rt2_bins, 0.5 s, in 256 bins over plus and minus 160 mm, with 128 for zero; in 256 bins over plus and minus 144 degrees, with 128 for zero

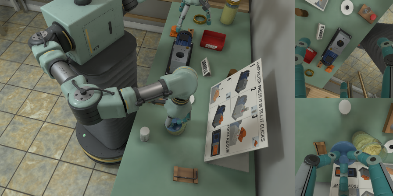R 557 -74 210, 0 0 -100, 0 100 0, 17, tips 0 -17 146, 14 8 146, -14 8 146. L 358 278 371, 0 0 -100, 0 -100 0, 142, tips 0 82 147, 71 -41 147, -71 -41 147. Base. Camera 726 -457 943, -35 45 -82, 77 64 2

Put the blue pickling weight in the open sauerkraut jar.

0 115 176 121 128 128 128 252 128 128 128 128 128 128 128 128 128 128 128 128 128 128 128 0 128 128 128 128 128 128 128 128 128 128 128 128
